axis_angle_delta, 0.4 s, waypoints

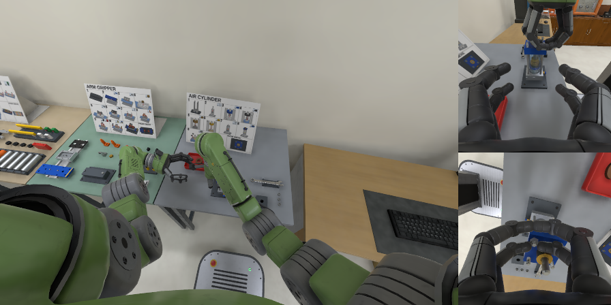R 432 123 151, 0 -1 -100, 97 25 0, 0, tips 18 -6 129, 18 4 129, -18 11 131, -18 -13 131. L 461 258 160, 0 -97 -26, -100 0 0, 72, tips 18 44 147, 18 -44 147, -18 -43 147, -18 44 146. Base. Camera 105 12 829, 58 8 -81, 14 -99 0

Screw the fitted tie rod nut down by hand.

right position: 0.0 0.1 -0.1; rotation: 0.20 0.17 0.96 0.5; gripper: 1.5; thumb: 0.0 -0.9 0.1; index: 0.0 1.1 0.1; middle: 0.0 0.5 0.0; ring: 0.0 -0.3 0.0
left position: 0.0 0.0 0.0; gripper: 7.2; thumb: 0.0 0.0 0.0; index: 0.0 0.0 0.0; middle: 0.0 0.0 0.0; ring: 0.0 0.0 0.1
base: 0.0 0.0 0.0
